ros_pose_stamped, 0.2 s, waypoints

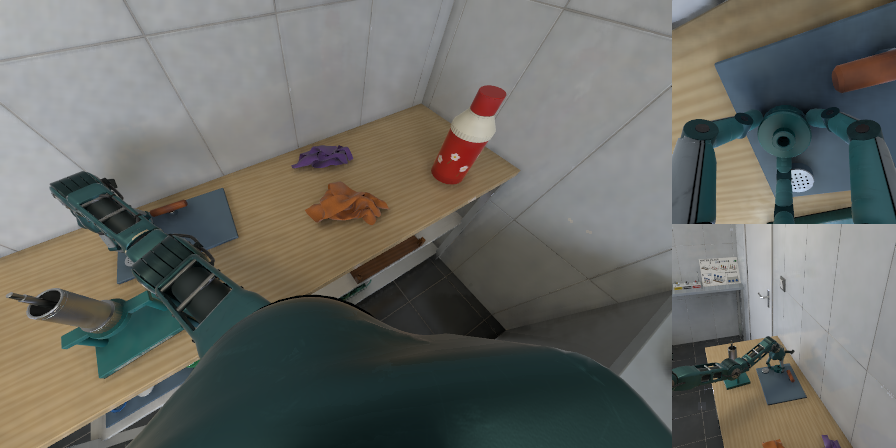R 598 428 28, 7 6 -100, -61 -79 -9, 55, tips 0 -36 152, 32 18 152, -31 18 152. Base. Camera 97 -22 587, 52 -18 -84, -32 -95 0
pose: {position: {x: 0.5981, y: 0.4275, z: 0.0277}, orientation: {x: -0.945, y: 0.324, z: -0.022, w: 0.040}}
gripper: {position: 0.0555}
thumb: {thumb_x: 0.0000, thumb_y: -0.0356, thumb_z: 0.1523}
index: {index_x: 0.0315, index_y: 0.0182, index_z: 0.1525}
middle: {middle_x: -0.0313, middle_y: 0.0180, middle_z: 0.1521}
base: {forward: 0.0000, left: 0.0000, turn_left: 0.000}

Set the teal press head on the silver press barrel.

pose: {position: {x: 0.5980, y: 0.4275, z: 0.0276}, orientation: {x: -0.945, y: 0.324, z: -0.022, w: 0.040}}
gripper: {position: 0.0365}
thumb: {thumb_x: 0.0000, thumb_y: -0.0121, thumb_z: 0.1426}
index: {index_x: 0.0018, index_y: 0.0008, index_z: 0.1380}
middle: {middle_x: -0.0025, middle_y: 0.0016, middle_z: 0.1385}
